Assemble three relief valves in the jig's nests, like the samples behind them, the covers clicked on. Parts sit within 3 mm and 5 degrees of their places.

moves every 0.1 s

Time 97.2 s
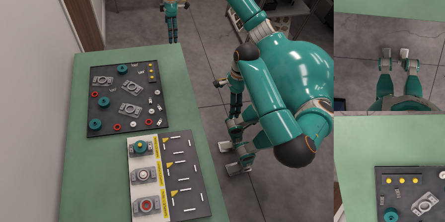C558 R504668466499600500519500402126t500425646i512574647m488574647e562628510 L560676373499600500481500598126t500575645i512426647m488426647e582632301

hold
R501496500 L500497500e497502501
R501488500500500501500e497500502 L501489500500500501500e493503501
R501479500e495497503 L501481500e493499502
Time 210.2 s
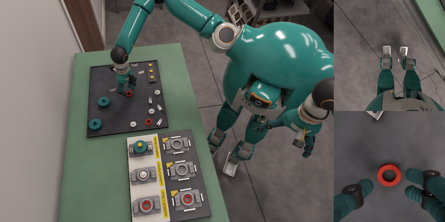C558 R452720416500600500549500587036t500473645i512526646m488526646e491622466 L588653319499600500413499549126t500575645i512426647m488426647e654622293

R500516501t500499500i500501500m500500501
R500512500t500500501i500500501m500501500
R500508500m500501500
hold
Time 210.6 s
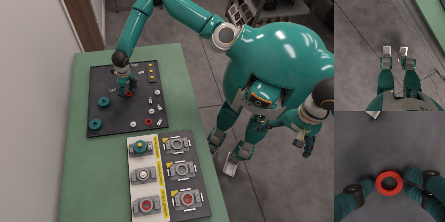C558 R452724415500600500549500587036t500473646i512526647m488526647e490624465 L588653319499600500413499549126t500575645i512426647m488426647e654622293

hold
hold
R500500501t500506500i500494500m500495500
R501498501t500513500i500487500m500488500
R501498500t500513500i500487500m500488500
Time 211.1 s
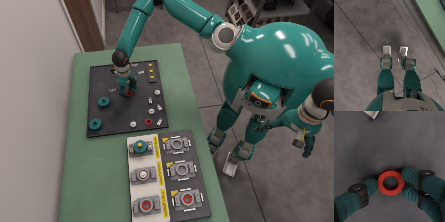C558 R452724416500600500549500587024t500479646i512520648m488521647e490623465 L588653319499600500413499549126t500575645i512426647m488426647e654622293

Rt500503499i500495499m500494499
Rt500503497i500498497m500499498
Rt500503497i500498497
Ri500500499m500501499
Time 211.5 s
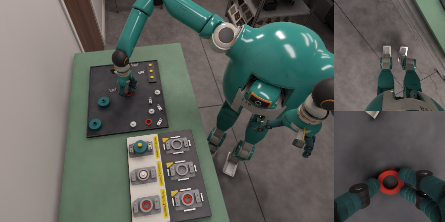C558 R452724416500600500549500587021t500481645i512519646m488520646e490623465 L588653319499600500413499549126t500575645i512426647m488426647e654622293

Rt500504499i500498500m500498500
Rm500497500
Rt500503500i500497500
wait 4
R500500500
hold
R500499500
hold
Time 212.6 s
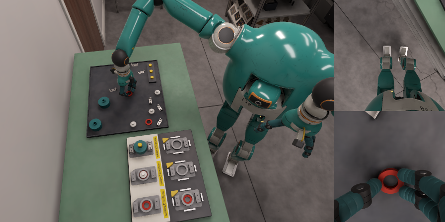C558 R452723416500600500549500587018t500483645i512517646m488518646e490623465 L588653319499600500413499549126t500575645i512426647m488426647e654622293

Rt500503499i500498499
Rm500498500
Ri500498500
Ri500498500
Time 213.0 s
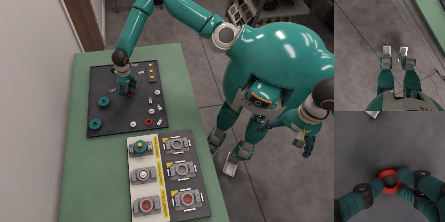C558 R452723416500600500549500587014t500485644i512516646m488517646e490623465 L588653319499600500413499549126t500575645i512426647m488426647e654622293

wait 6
R500500500
hold
hold
hold
R500499500
